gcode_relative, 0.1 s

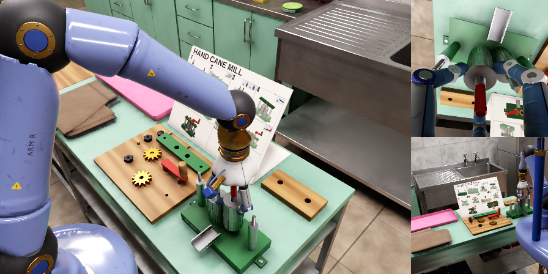R 457 -88 132, 0 0 -100, 30 95 0, 42, tips 0 -28 146, 27 15 146, -24 14 146. Base. Camera 116 -414 720, 49 59 -64, 74 -67 -5

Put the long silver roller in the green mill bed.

G91 G1 X-0.9 Y-0.1 Z-0.9 A0.0 B0.0 C0.0 S27.2
